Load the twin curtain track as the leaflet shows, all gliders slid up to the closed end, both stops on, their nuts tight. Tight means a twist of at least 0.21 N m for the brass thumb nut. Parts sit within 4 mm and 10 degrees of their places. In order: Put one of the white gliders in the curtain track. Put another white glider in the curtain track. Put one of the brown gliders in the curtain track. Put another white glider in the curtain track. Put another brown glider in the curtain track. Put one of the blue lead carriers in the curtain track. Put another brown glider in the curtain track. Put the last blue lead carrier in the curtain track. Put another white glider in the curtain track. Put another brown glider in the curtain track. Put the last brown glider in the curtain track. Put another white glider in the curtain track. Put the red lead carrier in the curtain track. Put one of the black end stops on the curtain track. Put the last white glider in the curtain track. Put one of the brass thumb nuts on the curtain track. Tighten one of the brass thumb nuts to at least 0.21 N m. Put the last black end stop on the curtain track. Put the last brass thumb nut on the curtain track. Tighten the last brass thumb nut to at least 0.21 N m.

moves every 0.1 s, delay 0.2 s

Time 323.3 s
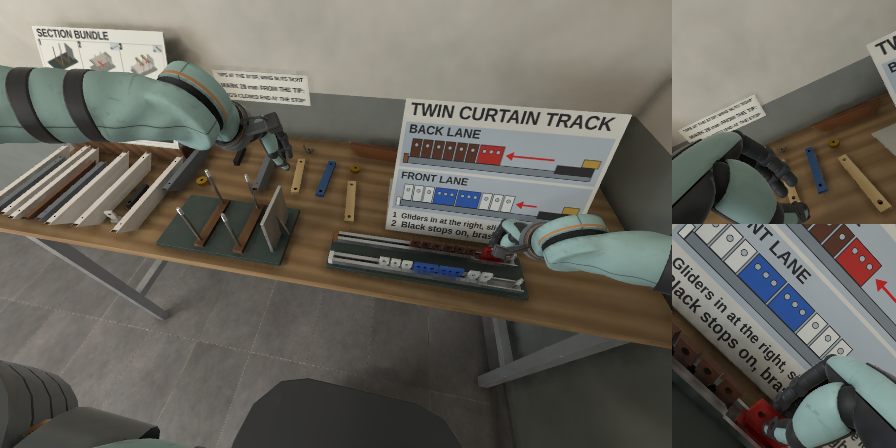C552 R584624327495600504522497597000t513532604i518545605m503546605e627551253 L477578348535593505502505400016t513475604i517447605m503447605e392528297 E512546

hold
hold
hold
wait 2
R498499500
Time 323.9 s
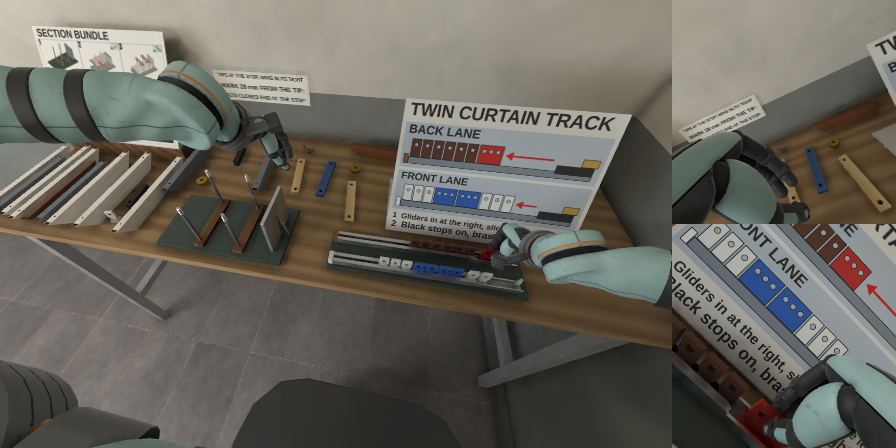C552 R584625326496599510522491597000t513532604i518545605m503546605e628553251 L477578348535593505502505400016t513475604i517447605m503447605e392528297 E512546

R496499500
R495498500
R494498500
R494499500
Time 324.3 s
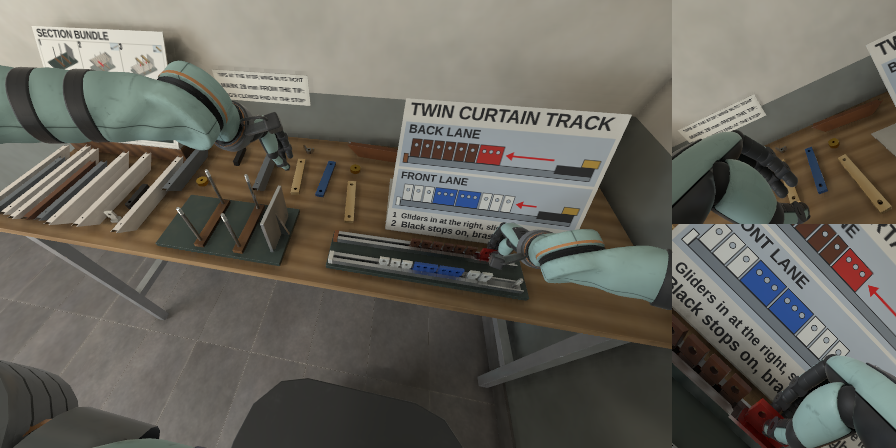C552 R583625326497599510522491597000t513532604i518545605m503546605e628553251 L477578348535593505502505400016t513475604i517447605m503447605e392528297 E512546

R494499500
R495498500t501506498m501497498
R494498500
R494499501
